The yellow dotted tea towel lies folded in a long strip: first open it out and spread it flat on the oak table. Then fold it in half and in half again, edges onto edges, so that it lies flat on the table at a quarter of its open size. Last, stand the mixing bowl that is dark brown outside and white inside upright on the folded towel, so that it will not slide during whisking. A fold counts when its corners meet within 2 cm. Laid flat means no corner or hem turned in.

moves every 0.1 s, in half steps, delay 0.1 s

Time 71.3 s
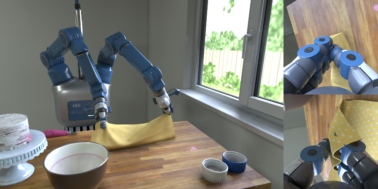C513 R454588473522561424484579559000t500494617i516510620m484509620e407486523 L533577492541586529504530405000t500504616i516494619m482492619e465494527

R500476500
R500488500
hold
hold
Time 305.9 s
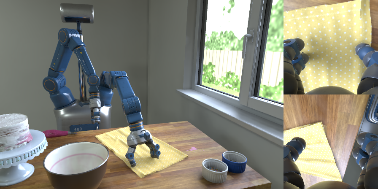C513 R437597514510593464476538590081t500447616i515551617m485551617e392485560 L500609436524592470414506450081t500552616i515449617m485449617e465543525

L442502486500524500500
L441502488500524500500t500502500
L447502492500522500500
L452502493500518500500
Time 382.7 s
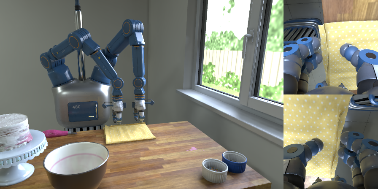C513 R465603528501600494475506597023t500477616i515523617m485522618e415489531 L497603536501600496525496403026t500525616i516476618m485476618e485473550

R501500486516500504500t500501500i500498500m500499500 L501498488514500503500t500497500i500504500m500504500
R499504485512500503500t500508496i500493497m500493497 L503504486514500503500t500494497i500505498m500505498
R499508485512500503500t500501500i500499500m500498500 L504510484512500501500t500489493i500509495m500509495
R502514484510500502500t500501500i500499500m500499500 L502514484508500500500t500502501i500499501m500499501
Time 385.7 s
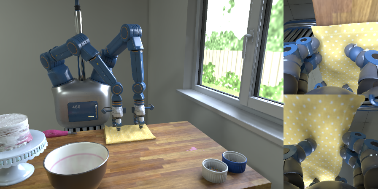C513 R465610526501600495475505597039t500465615i515527617m485527617e416495529 L497610534502600496525495403037t500534615i516474617m485474617e487480547

R499508506481500495500t500517494i500487495m500488495 L501506504481500495500t500486495
R498508500481500495500t500511496i500491497m500491497 L502506499481500495500t500493498i500506498m500505499
R499506496482500496500t500504500i499495499m500495499 L503506495481500495500t500501502i500502500m500502501
R500504490488500497500t500498502i500498500m500498500 L504504491486500497500t500504503i500500501m500500501
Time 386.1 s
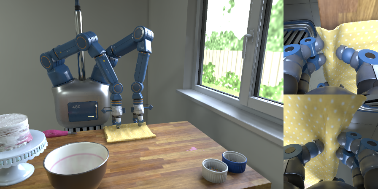C513 R464611528505598480476520595017t500480611i516519615m485519614e424491543 L496611537505598481525481405015t500519611i515481614m485481614e503483563

Rt500496503i500499501m500499501 Lt500505503i500500502m500499502
Rt500496502i500500501m500500501 Li500499502m500499502
Rt500496502i500500501m500500501 Lt500504502m500498502
Ri500500501m500500501
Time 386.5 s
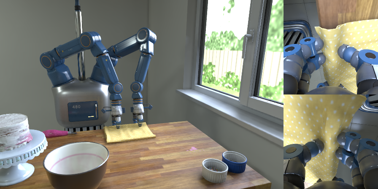C513 R464611529506597476476525594019t500477613i515519616m485520616e426490548 L496611537506597476525475406021t500523614i515480616m485480616e507485567

Rt500497502i500500501m500500501 Li500500501
R502504490t500497501 Lt500502501i500499501
hold
Lm500499501
hold
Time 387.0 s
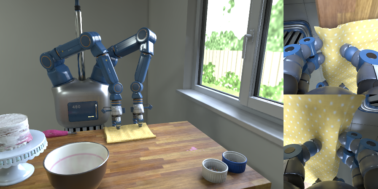C513 R464611528506597475476525594025t500474615i515522618m485522617e426490548 L496611537506597476525475406025t500526615i515478616m484479616e507485567

Rt500499501 Lt500501500
Ri500499500m500499500
hold
Lt500506501
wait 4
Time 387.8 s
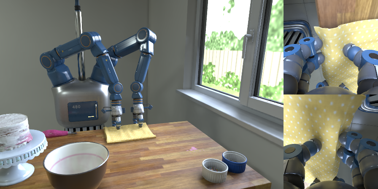C513 R464611528506597475476525594025t500474615i515522618m485522618e426490548 L496611536506597476525475406031t500532616i515478616m484478617e507485567

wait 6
Rt500493501
hold
hold
hold
hold
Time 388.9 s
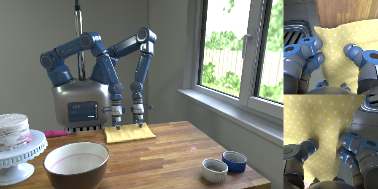C513 R464611528506597475476525594031t500469616i515522618m485522618e426490548 L496611536506597476525475406032t500533616i515478616m484478617e507485567

hold
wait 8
R502504490502500500500 L502506492502500500500
R502504490504500501500 L502506490504500501500
hold
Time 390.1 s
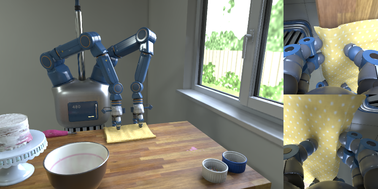C513 R464612528506597477476524594032t500468616i515522618m485522618e426491547 L496611536506597477525477406032t500533616i515478617m484478617e507485567

R502504490502500500500
hold
hold
R503504486t500502500i500507499m500506499 L505506487t500498500i500492501m500492501
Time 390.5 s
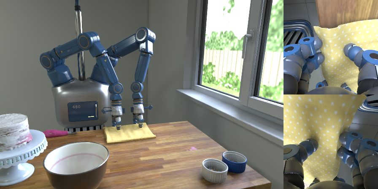C513 R464612528505597478476523594032t500468616i515523618m485523618e425491545 L496611536506597478525478406032t500533616i516478617m485478617e506484565

R504506482t500496500i500514499m500514499 L506506483500500500500t500504499i499484500m500484500
R504506482502500500500t500491500i500518498m500518498 L504508482502500500500t500506500i499481500m500481500
R502504484504500501500t500488500i500516498m500516498 L504506484504500501500i499483499m500483499
R501504488506500501500t500489500i500513498m500510499 L502502490504500501500t500505500i500491500
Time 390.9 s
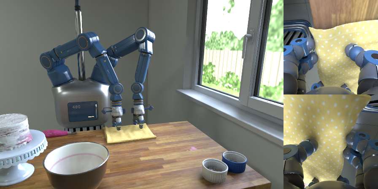C513 R465612526505598479476522594047t500466615i515535617m485536617e424491543 L497612534506598479525479406049t500535616i515464617m485464617e504484563

R502502492t500492500i500504500m500501501 L501502494504500501500t500504500i501500500m500499500
Ri500497501m500497501 L501502496t500500499i500500501m500500501
R500502498502500500500t500497501m500496501 Lt500494499i500504500m500504500
Rt500499501i500495501 L502502500502500500500t500489498i500507499m500508499
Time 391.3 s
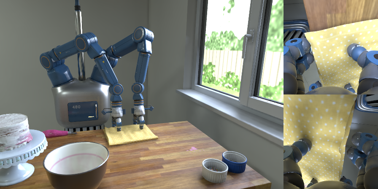C513 R465612524505598481475520595060t500457615i515541616m485540617e423493539 L497612532505598481525480405057t500538615i515459617m485458617e502484561

R500500500t500500501 Lt500486496i500510498m500511498
Rt500501501 L500502502t500489497m500508499
Rt500502500 Lt500494499i500507499
Rt500503500 Lt500499501i500504500m500502500
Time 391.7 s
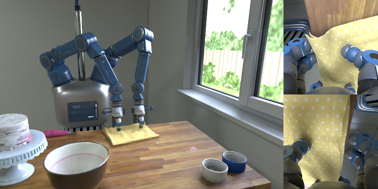C513 R465612524505598481475519595058t500457616i515537617m485538617e422493539 L497612533505598481525481405040t500527613i515464617m485465616e502483560

Rt500503500 Lt500501502
Rt500504500 Li500503500
Rt500504500 Lt500506502i500501500m500499501
Rt500504500 L500504500t500513502i500496500m500494501
L501504496t500517502i500493500m500492501
Rt500503500 L501504494504500501500t500516501m500493500
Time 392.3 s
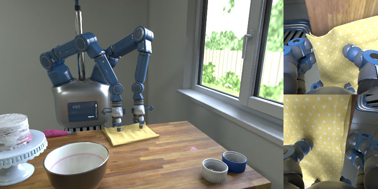C513 R465612524505598481475520595055t500460616i515537617m485538617e422493539 L497611533505598481525481405048t500533615i515462617m485463617e502483561

L502502492t500514500m500495500
Rt500503499 L502502492504500501500t500511500
L503502495
L503500497504500501500
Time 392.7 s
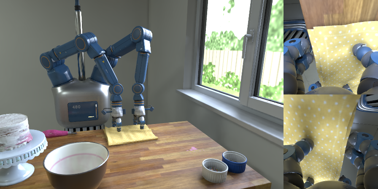C513 R465612524505598481475520595054t500461616i515537617m485538617e422493539 L497612531505599484525483405069t500548615i515457617m485457617e500483558

Rt500503500
Lt500500501
Rt500502500 Lt500498500
Lt500497500
Lt500497500
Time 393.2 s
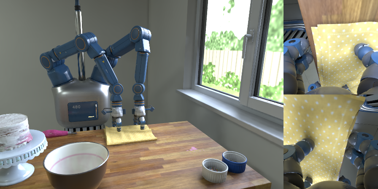C513 R465612524505598481475520595053t500462616i515537617m485538617e422493539 L498612531504599485525484405070t500549616i515456617m485456617e498483556

Lt500497500
Rt500501500 Lt500496500
hold
Lt500496500
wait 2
Rt500501500
R500500502t500496500i500504500m500504500 L500498502t500502501i500496500m500496500
R499496504t500495500 L499494504t500503501
R498490508t500494500 L496490507
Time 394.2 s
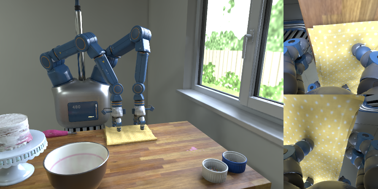C513 R465612524505598481475519595056t500460616i515539617m485539617e422492539 L498611531504599485525484405069t500546616i515455617m485455617e498482556

R497486514t500496500 L495486511t500502500
R496482516t500499500 L496480516
R497474514 L497474514
R485466505 L497466503
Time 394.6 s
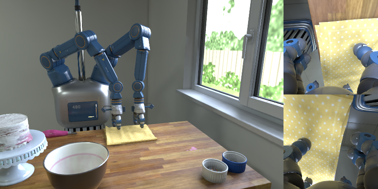C513 R465608527505598481475519595062t500456616i515541617m485541617e422490540 L497608534504599485525484405073t500548616i515453617m485453617e497479558

R459464492 L498460489
R446464485 L498462481
R448468486 L498466481
R460476489 L499474485
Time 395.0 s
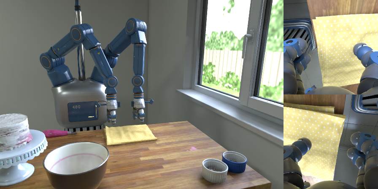C513 R456601525505598482475519595062t500457616i515541617m485541617e417481540 L496600531504599485525484405074t500549616i515453617m485453617e491472558

R475486494 L502482492
R486492497 L501490496
L500496498
hold
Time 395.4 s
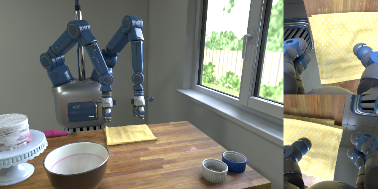C513 R451598524505598482475519595062t500457616i515541617m485541617e413476540 L497596529504599485525484405074t500549616i515453617m485453617e486468556

hold
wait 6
Le508500508
Le515502514
Le527504525
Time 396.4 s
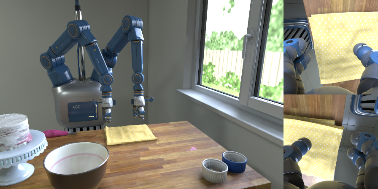C513 R451598524505598482475519595062t500457616i515541617m485541617e413476539 L497597529504599485525485404074t500549616i515453617m485453617e485468556

R499500498 L494498490
R496500493 L486498474500502500500
R493500486498500501500 L474498453500502500500
R490500481 L469498437
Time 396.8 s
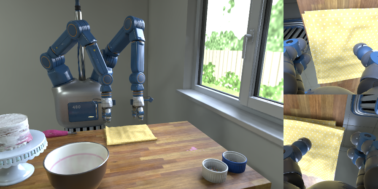C513 R451598523504598481475519595062t500457616i515541617m485541617e413476539 L495596525504599484525483405074t500549616i515453617m485453617e488469558

R489500479498500501500 L468498427498500500500
R489500477496500501500 L466498418496500499500
R489500477496500501500 L461498411496500499500
R487500474495500503500 L458496406496500499500
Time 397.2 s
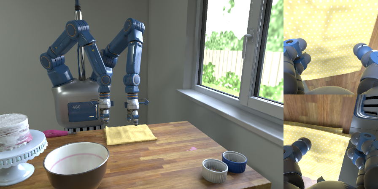C513 R448598518503598479475521594062t500457616i515541617m485541617e412476538 L488596508505598483525482405074t500549616i515453617m485453617e488473553

R486500472 L459498404494500499500
R487502474498500501500 L458498406
R489504477498500501500 L461502413496500499500
R490508481498500501500 L463506420496500499500
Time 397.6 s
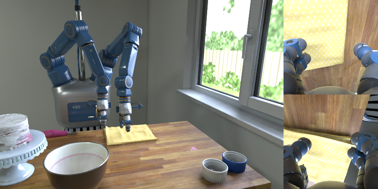C513 R446598512502597477475523594062t500457616i515541617m485541617e411476536 L478596488506598480525479405074t500549616i515453617m485453617e485480545

R491512486498500501500 L467510429496500499500
R494514488 L473512440496500499500
R500514492 L476512451496500499500
R499512494 L482510461
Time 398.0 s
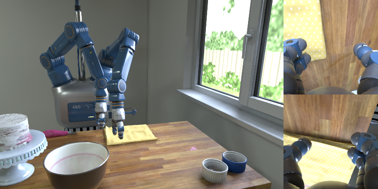C513 R444601509501597475475524594062t500457616i515541617m485541617e411479535 L472599473506597478525477406074t500549616i515453617m485453617e481488538

R499508498 L487508474
L494504490498500500500
hold
hold
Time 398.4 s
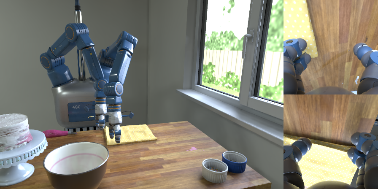C513 R444603508501597476474524594062t500457616i515541617m485541617e412480534 L469600468506597477525476406074t500549616i515453617m485453617e478493534

hold
hold
R500508500 L499506504
R500514500 L498512508
R500516500 L498516508
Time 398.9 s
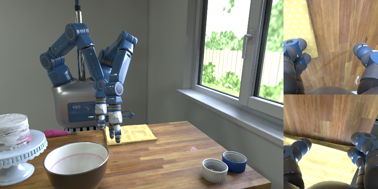C513 R444603508501597475474524594062t500457616i515541617m485541617e412481534 L470601469506597477525476406074t500549616i515453617m485453617e478493534

R500516500 L499516506
R500512502 L499516504
R500508502 L500514502
R500508502 L500510500
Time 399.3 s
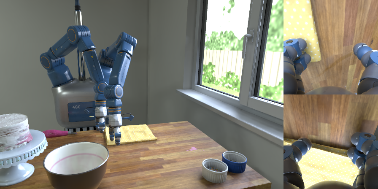C513 R444607508501597475475524594062t500457616i515541617m485541617e414483534 L469604470506597477525476406074t500549616i515453617m485453617e478494533

R500506500 L500508500
L500506500
R500502500 L500504500
Rm500501501
